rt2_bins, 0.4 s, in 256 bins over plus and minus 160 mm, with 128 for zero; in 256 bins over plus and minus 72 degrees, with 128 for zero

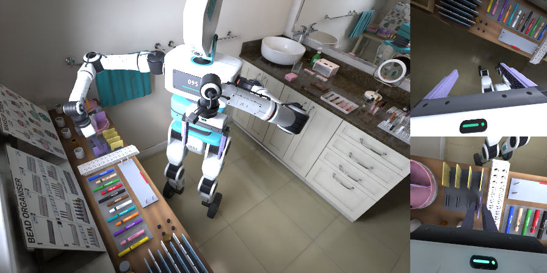R 388 -383 73, -18 11 -98, 50 86 0, 20. L 407 168 353, 0 0 -100, 0 -100 0, 128. Base. Camera 965 352 961, -70 -22 -68, -40 91 10

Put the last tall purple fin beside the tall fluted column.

0 128 128 125 128 128 128 255 128 128 128 128 128 128 0 128 128 128
